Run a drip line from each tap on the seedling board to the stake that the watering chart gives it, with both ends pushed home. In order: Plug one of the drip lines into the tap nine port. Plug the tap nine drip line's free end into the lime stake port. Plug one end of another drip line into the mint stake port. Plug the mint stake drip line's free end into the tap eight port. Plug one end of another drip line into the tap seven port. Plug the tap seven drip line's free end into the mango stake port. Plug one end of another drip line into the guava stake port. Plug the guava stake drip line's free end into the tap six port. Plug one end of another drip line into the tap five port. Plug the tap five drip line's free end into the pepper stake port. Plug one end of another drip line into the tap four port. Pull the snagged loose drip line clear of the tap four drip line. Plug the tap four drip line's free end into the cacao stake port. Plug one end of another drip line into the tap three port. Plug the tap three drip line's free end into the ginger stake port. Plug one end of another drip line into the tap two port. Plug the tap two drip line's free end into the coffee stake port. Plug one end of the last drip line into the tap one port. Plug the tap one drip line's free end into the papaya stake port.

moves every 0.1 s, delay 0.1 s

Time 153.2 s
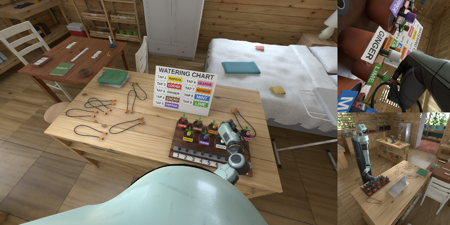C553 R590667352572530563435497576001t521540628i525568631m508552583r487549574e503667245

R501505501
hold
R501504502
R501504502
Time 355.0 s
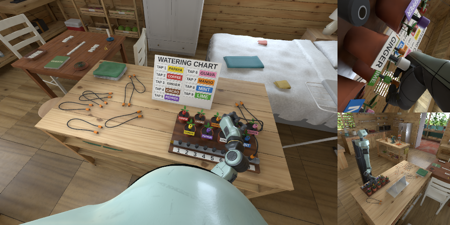C553 R589648351578517560439499580012t522534629i524578631m508552588r487548578e501667244

R501498500499501503500
R501497500497501504500
R501497501496501505500
R501497501496501507500
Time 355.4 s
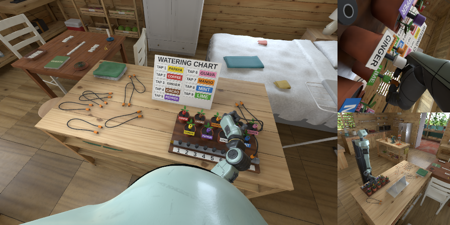C553 R589648351578522559440499580012t522534629i524578631m508553589r487548580e503667245

R501496500495501508500
R501495500495501508500
R502494501495501508500
R502495501495501508500
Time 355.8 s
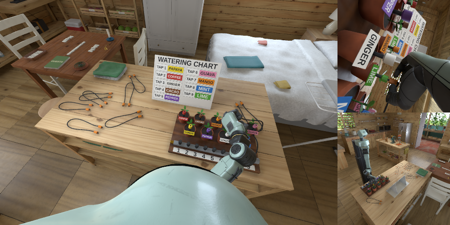C553 R589646351576535555442497581012t522534629i524578631m508553589r487548580e507667248

R502496501495502509500
R501496501495502509500
R501495501494501508500
R502496500494501508500
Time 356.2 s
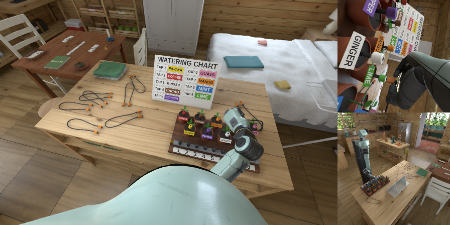C553 R590645352571549550444496583012t522534629i524578631m508553589r487548580e514666254

R502496501495501509500
R501496501495501509500
R501496501495501508500
R502496501495502508500
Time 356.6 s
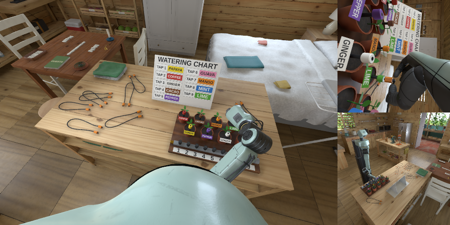C553 R590644352565561545446496584012t522534629i524578631m508553589r487548580e521664260

R502496500495502508500
R501496500495501507500
R501497500496501506500
R500498500497500505500
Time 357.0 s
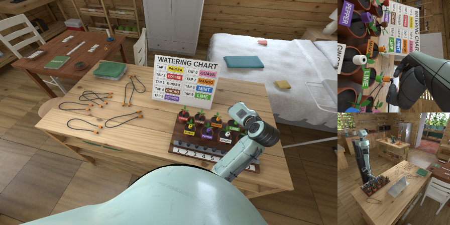C553 R591643351559571539448496586012t522534629i524578631m508553589r487548580e528661265

R500498500498500503500
hold
hold
hold
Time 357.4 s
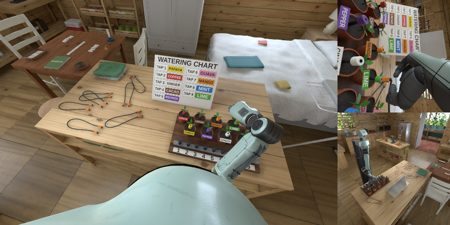C553 R591642351556574537449496586012t522534629i524578631m508553589r487548580e531659267

R500501501t500503500i500496500
R500502502t500505500i500494500
R499503502
R499502501i500494500
R499502501i501494500
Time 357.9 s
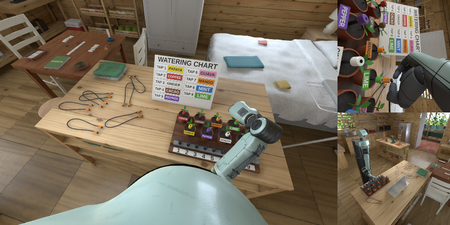C553 R591643352556574537449496586004t522539629i524572631m508553589r487548580e530660267

Rt500501500i501494500
Rt500503500i501494500
Rt500504500i500494500
Rt500505499i500500499
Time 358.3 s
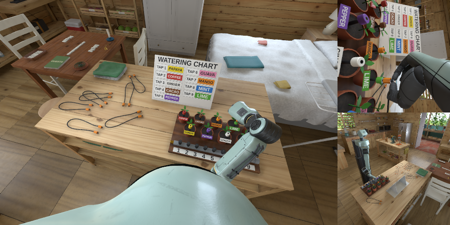C553 R591643352556574537449496586000t522540629i525565632m508553589r487548580e530660267

Rt500502499i500498499
Rt501504498i501495498m500500499r500500499
Rt501506497i501493497m500500496r500500496
Rt501507496i501492496
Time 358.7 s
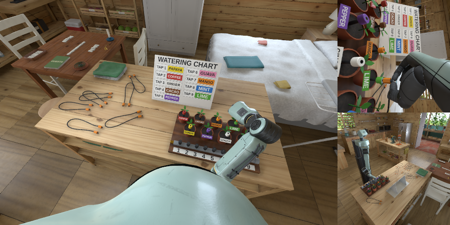C553 R591643352556574537449496586000t522541630i525564632m508553588r487548579e530660267

Rt501508496m500500496r500500496
Rm500500496r500500497
Rm500500496r500500497
Rm500500496r500500497
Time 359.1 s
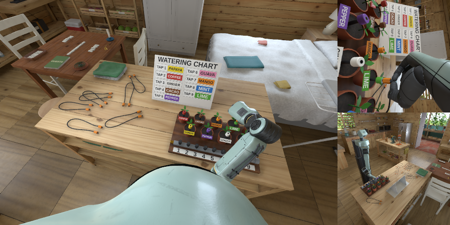C553 R591643352556574537449496586000t521542629i525563631m508553583r487548574e530660267

Rm500500496r500501497
R500501500t501506498i501494497r500501497
Rt501504499i501496498m500501497r500501497
R500502499m500501499r500502499
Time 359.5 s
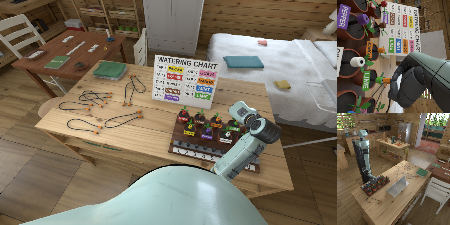C553 R591643352556574537449496586000t521543629i525563631m508553578r487549570e530660267

R500503499t501504498i501495497
R499504499t502505498i501494497r500501500
R499505500m500500499r500501499
R500506500t502506497i501493496
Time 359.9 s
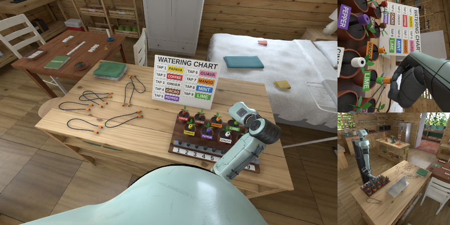C553 R590644352556574537449496586000t521543628i525564631m508554577r487551569e530660267

R500506500r500501498
R500507501t502506498m500500499
R500507501
R500508500
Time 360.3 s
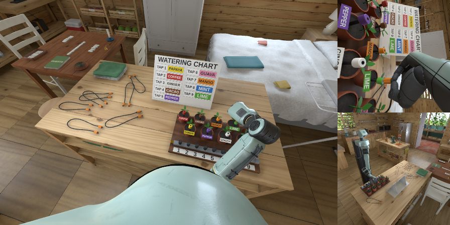C553 R590644353556574537449496586000t520544627i525564631m508554576r487552567e530660267

hold
R501509500499500501500
R501510500
R500511499
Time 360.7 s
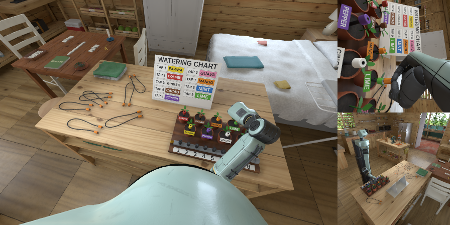C553 R590644353556574537449496586000t520544627i525564631m508554576r487552567e530660267

R500511499
R501511500
R501512500
hold
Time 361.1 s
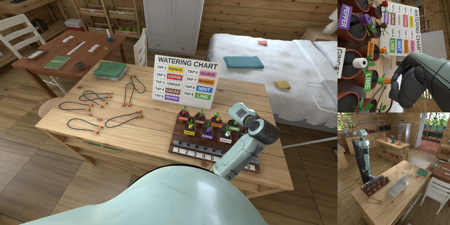C553 R590645353556574537449496586000t519544627i525564631m508554576r487552567e529660267

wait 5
R501508500t503503500i501494497m500500501r500499501
R501505500t503497502i500504499m500499506r500498505
R500503499t503490502i498514499m500499510r499500508
R500501499t503487504i498517500m499500508r500498510
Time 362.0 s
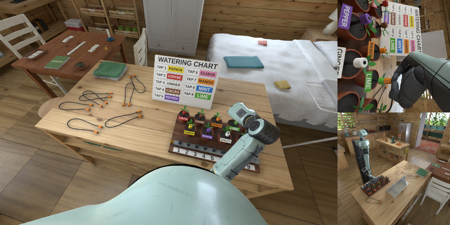C553 R591645353556574537449496586000t519544627i525565631m508553578r487551569e529660267

R500501500t503486504m499500507r500498508
R500500501t502490501m500500505
R499499500t501497499
R497498498t500501498
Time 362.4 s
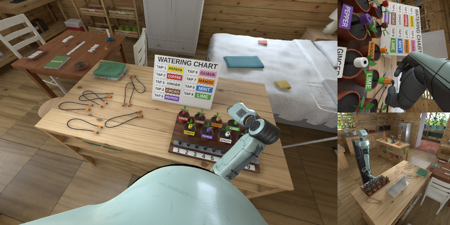C553 R590645352556575536449496586019t522529630i523582631m508553588r487549580e529660266

R495498497t500503499
R493498496
R490498494t500501500
R488498492
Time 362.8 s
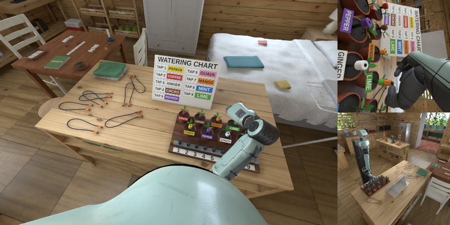C553 R588645351556574537449496586017t523531629i523582631m508553590r487548580e528661266

R486497492
R485498491
R487498492
R490499494
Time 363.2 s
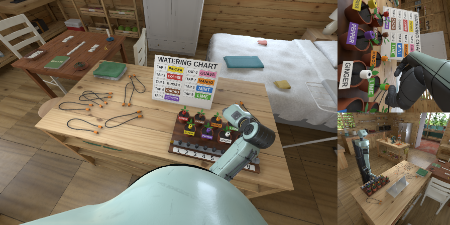C553 R582643347556574537449496586017t523531629i523582631m508553590r487548580e525662263

R493500496
R496499498
R498499499
hold
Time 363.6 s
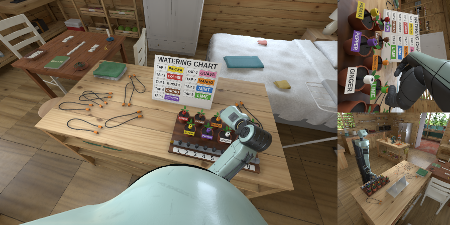C553 R579643345556574537449496586017t523531629i523582631m508553590r487548580e523663262

hold
R500497500501501500500t499501500i500498500
R499493500502503501500t500501499i500498499
R498490501504505502500t500506498i501493497m500500497r500500497
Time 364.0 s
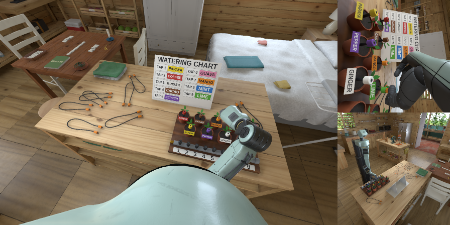C553 R579642345556574537450495586016t522531629i523581631m508553590r487548580e522663262

R499487502505507502500t500502500i500499500m499500500r500500499
R499483503505508503500t500503499i500496499m500500499r500500499
R498480504506509504500t500499501i500502501m500500502r500500502
R500482506507510505500m500500501
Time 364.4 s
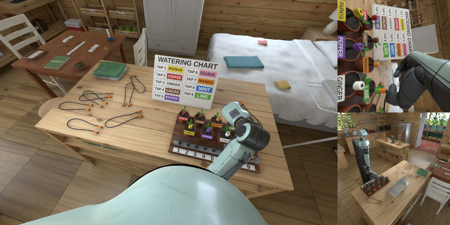C553 R578635346557574536460487591010t522535628i524577629m508553588r487548578e523663263

R502485508507510506500t500498501r500500501
R505490511505509507500
R508493514504509507500
R511495517504509508500
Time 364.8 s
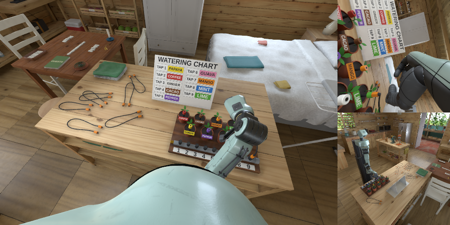C553 R580629350555577534476475594013t522534629i524579630m508553589r487548580e524662266

R511496517504508509500
R511497517504508508500
R512499517504509508500
R511500517504509509500
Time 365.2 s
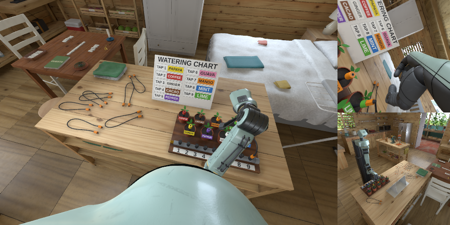C553 R585628358548582532492468594013t522533629i524579630m508553589r487548580e528659272

R511500517504509509500
R512500516503509508500
R513501516503508508500
R512503515503508508500
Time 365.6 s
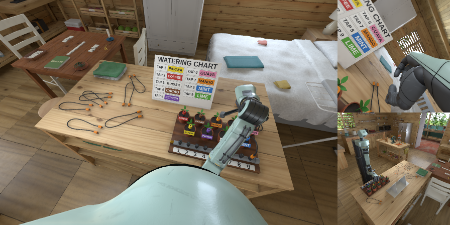C553 R590629365541586530510463592013t522533629i524579630m508553589r487548580e531656277

R511506514502509508500
R510508514502509509500
R510510514502509509500
R511511514502509508500
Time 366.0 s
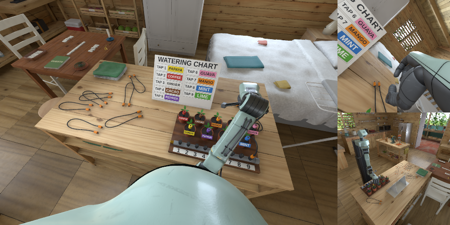C553 R595632371532591527528463589013t522533629i524579630m508553589r487548580e533654281

R511512513502509508500
R510512513502510508500
R510512513502510508500
R511512514502510508500
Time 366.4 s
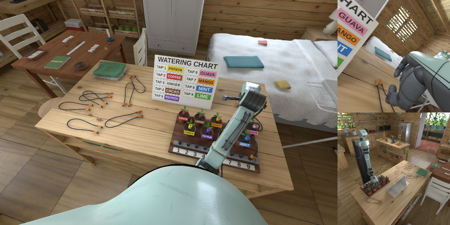C553 R599637377524594526545466582013t522533629i524579630m508553590r487548580e534652285

R511512514501510507500
R511512514501510507500
R510513514502510507500
R510513514502510507500
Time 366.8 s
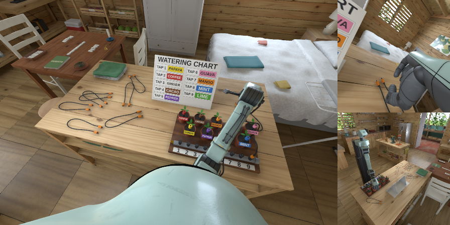C553 R604643383516596524561471573013t522533629i524579630m508553590r487548580e536649289

R510514514502510507500
R510514514502511506500
R510515513501511506500
R508518512501511506500
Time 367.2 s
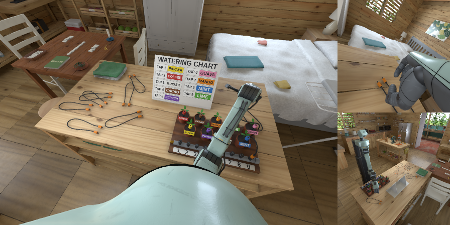C553 R609650389509596525575477562013t522533629i524579630m508553590r487548580e538646293

R508519512501511506500
R508519511501511505500
R508519510501512505500
R507521510501512505500
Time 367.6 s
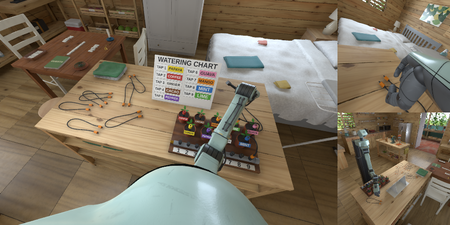C553 R612659394504597525587484548013t522533629i524579630m508553590r487548580e539642297

R508522511500512505500
R508522512500512505500
R508522512500511505500
R507520510499510504500
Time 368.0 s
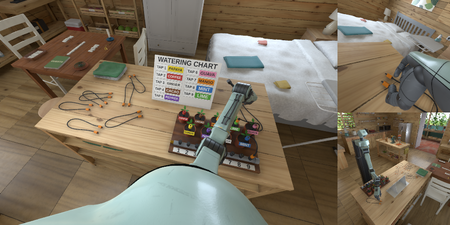C553 R616669399500597525595492531013t522533629i524579630m508553590r487548580e540638302

R506516508499508503500
R504512506499506502500
R503508504499504501500
R501504502500502500500
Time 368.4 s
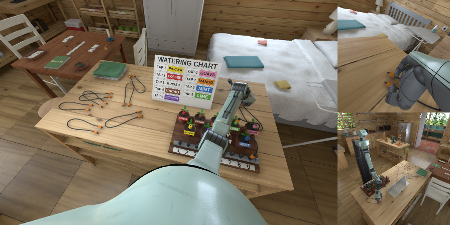C553 R618675402498597523598498520013t522533629i524579630m508553590r487548580e542632308

hold
hold
hold
R500502500
R500504501500501500500
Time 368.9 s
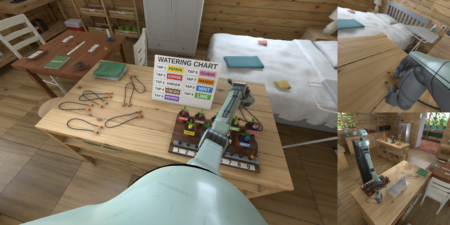C553 R618676403498597523598497519013t522533629i524579630m508553590r487548580e543631308

R500507501
R501508500
R501509499499501501500
R500509499
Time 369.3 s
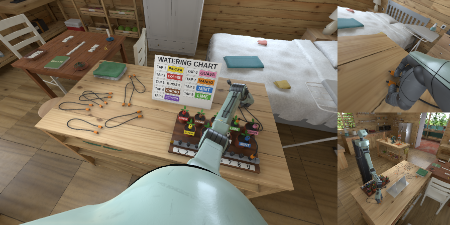C553 R619679403498597523598497518013t522533629i524579630m508553590r487548580e543631308

R500507500
R500505500
Ri499501501
R500504499
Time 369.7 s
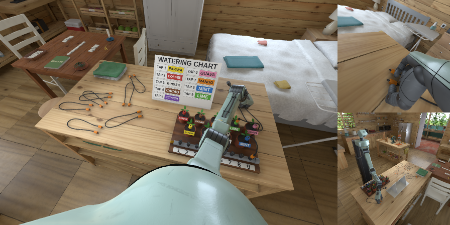C553 R619681403498597523598498517013t522533629i524578629m508553589r487548580e543630309

Ri499502502
Ri499503502
hold
hold
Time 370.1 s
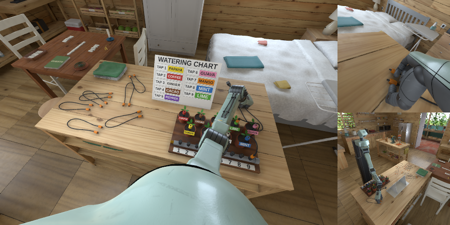C553 R619681403498597523598498517012t522533629i523578630m508553589r487548580e543630309

Ri499503501
R501503499
R502503499499501501500i499504502
hold
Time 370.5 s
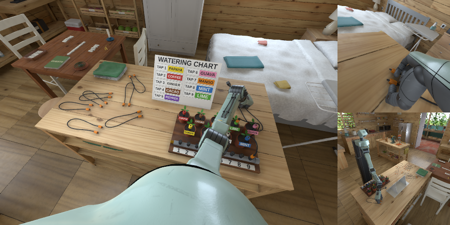C553 R619681403498597523598498517013t522533629i523579630m508553590r487548580e543630309

R501502499
hold
hold
hold
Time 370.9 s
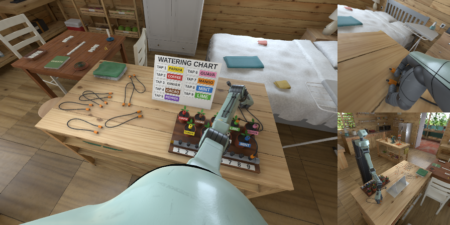C553 R619681403498597522599498517013t522533629i523580631m508553590r487548580e543630309

hold
R500502500i499502500
hold
Ri500501500
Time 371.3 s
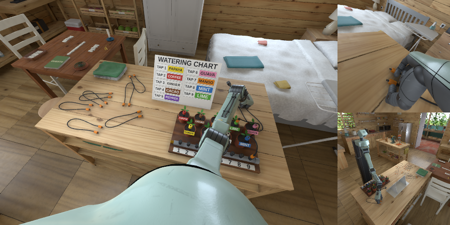C553 R619681403498597522599498517014t522533629i523580631m508553590r487548580e543630309

R501501499
hold
hold
Ri499500501
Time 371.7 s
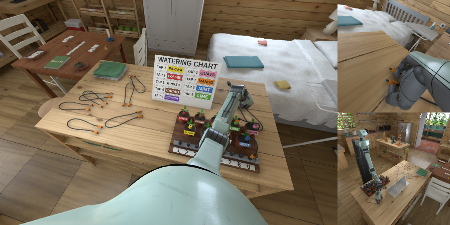C553 R619681403498597522599498516014t522533629i523580631m508553590r487548580e543630309

Rt500502500i500499500
Rt500505500i501495500
Ri501495500
Ri501495500
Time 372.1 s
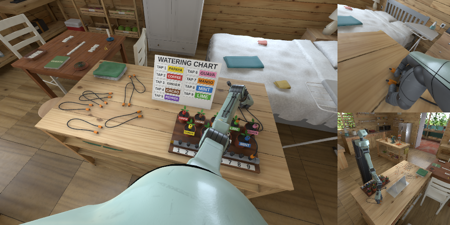C553 R619681403498598522599498516011t522535629i523579631m508553589r487548580e543630309

Ri500495500
Rt500501500i500495500
Rt500502500i500495500
Rt500502500i501495500
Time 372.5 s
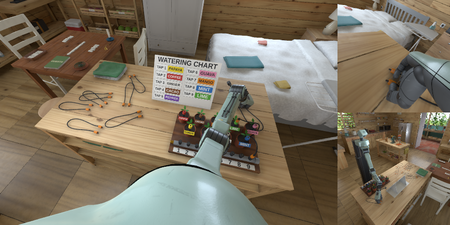C553 R619681403498597522599498516005t522538629i524572631m508553589r487548580e543630309

Rt500503500i501495500
Rt500504500i501495500
Rt500499500i500499500
Rt500502498i500498498m500500499r500500499
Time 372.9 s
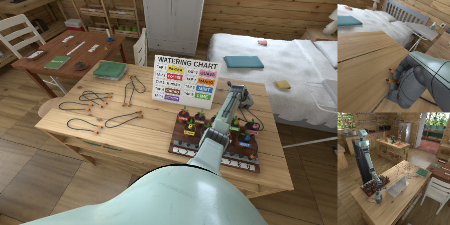C553 R619681403498597522599498516001t522540629i525568631m508553589r487548580e543630309

Rt500503498i500497498m500500496r500500497
Rr500500496
Rt501504499i501496499m500500496
Rm500500496r500500497
